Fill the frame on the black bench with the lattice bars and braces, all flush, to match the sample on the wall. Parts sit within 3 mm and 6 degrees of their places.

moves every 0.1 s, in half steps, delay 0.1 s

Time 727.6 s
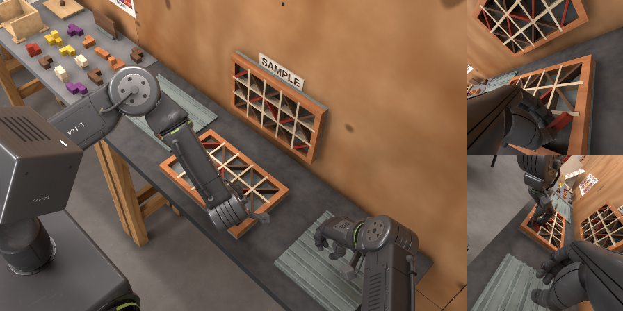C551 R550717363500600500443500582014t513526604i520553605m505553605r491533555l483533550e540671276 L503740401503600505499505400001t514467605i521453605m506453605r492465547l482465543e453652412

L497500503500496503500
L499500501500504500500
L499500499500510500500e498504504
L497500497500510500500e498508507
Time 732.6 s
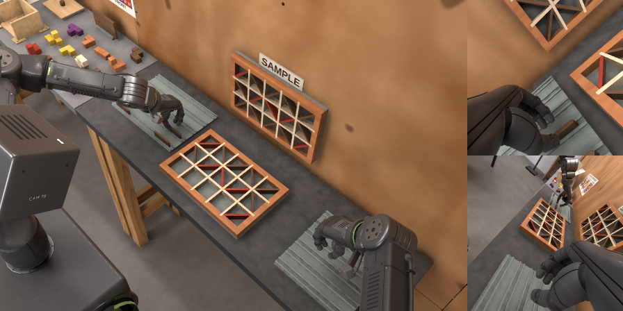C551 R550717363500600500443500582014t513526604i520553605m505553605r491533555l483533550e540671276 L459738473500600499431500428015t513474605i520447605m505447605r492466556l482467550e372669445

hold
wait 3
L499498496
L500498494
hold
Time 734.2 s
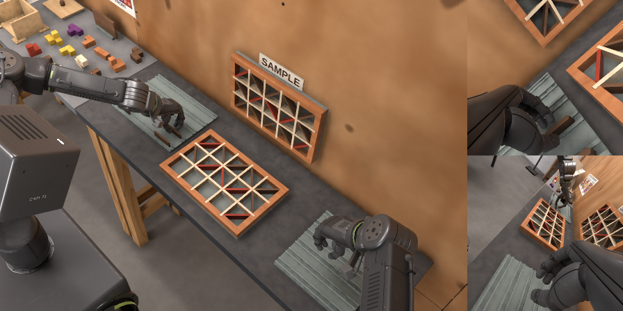C551 R550717363500600500443500582014t513526604i520553605m505553605r491533555l483533550e540671276 L459743473500600500430500428015t513474605i520447605m505447605r492466556l482467550e373670445

hold
hold
hold
Lt500494500i500505500m500505500
hold
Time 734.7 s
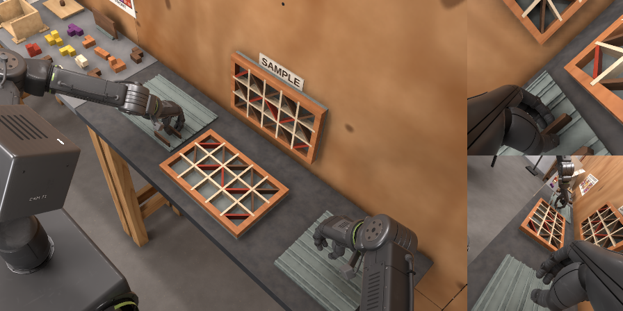C551 R550717363500600500443500582014t513526604i520553605m505553605r491533555l483533550e540671276 L459744473500600501431501428015t513474605i520447605m505447605r492466556l482467550e373671445

Lt500494500i500505500m500505500
Lt500494500i500506500m500506500
Lt500494500i500506500m500503500
Lt500496498i499502499m500502498
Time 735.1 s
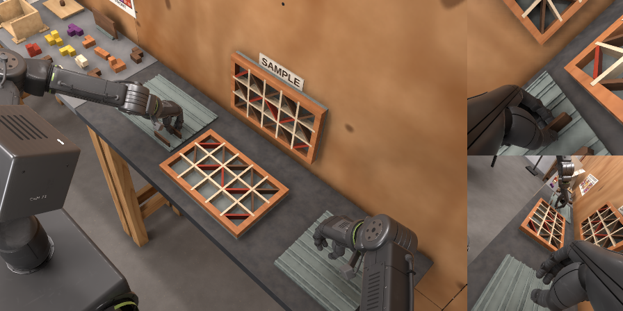C551 R550717363500600500443500582014t513526604i520553605m505553605r491533555l483533550e540671276 L459744473500600501431501428004t513469606i521453606m505452606r492466556l482467550e373671445

Lt501490496i498503498m500504497r500500499l501500499
Lt501486494i498505497m500507496r500500497l501500498
Lt501484494i499507497
Ll501500498
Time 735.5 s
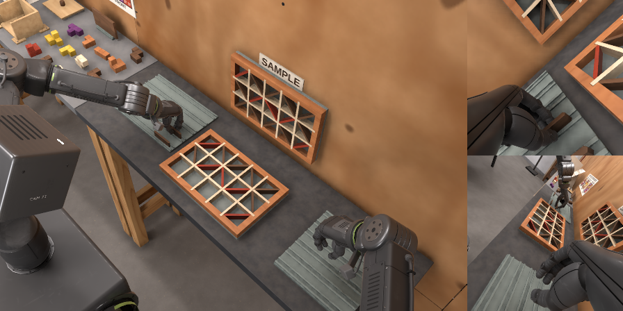C551 R550717363500600500443500582014t513526604i520553605m505553605r491533555l483533550e540671276 L459744473500600501431501428004t513469605i520454605m506451606r492466553l482467548e373671445

Lr500500498l500500498
Lr500500498
L500490500
L500476500r500500498l500500498
L505456490500504500500
L514442474499510499500
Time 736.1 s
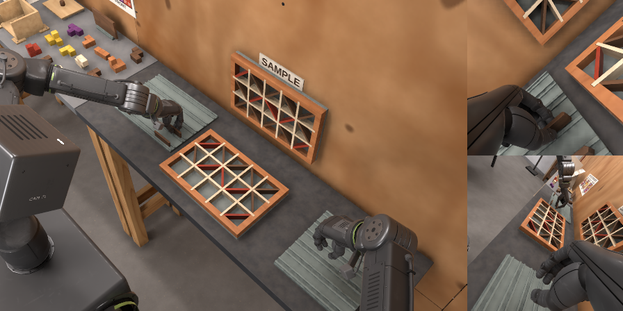C551 R550717363500600500443500582014t513526604i520553605m505553605r491533555l483533550e540671276 L459743473500600501431501428002t512467605i520454605m506453605r492466551l482467546e373670445

L528440448499520499500t502486495r500499498l500499498
L544454420497530497500e518478502
L554472398497536497500e531478505
L560488387497540497500
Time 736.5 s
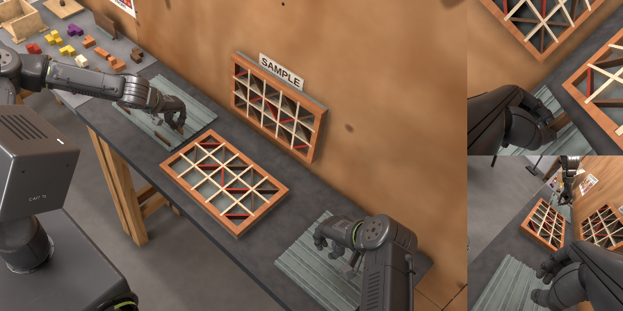C551 R550717363500600500443500582014t513526604i520553605m505553605r491533555l483533550e540671276 L464734464501600500423501436001t512467605i521454605m506453605r492466548l482466543e374667445

L560496382497542497500m499505498r500499499l500499500
L562498380496542496500
L562500380496542496500
L562498380496542496500e570492507
